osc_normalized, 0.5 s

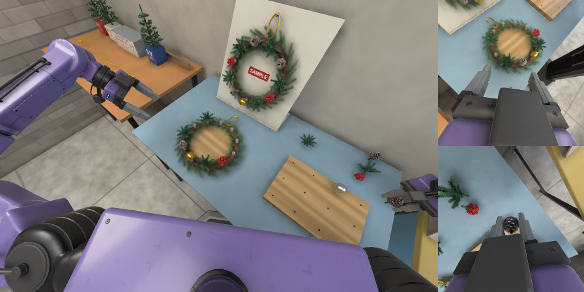R 281 -538 75, 1 0 -100, -91 -42 -1, 33. L 462 297 206, 2 -71 -71, -100 -3 1, 84. Base. Camera 117 9 569, 51 7 -86, 13 -99 0

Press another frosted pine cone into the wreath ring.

[0.160, 0.437, 0.257, 0.000, 0.000, 0.000, 0.47, 0.000, 0.000, 0.000, 0.000, 0.000, 0.000, -0.79, 0.000, 0.000, 0.000]
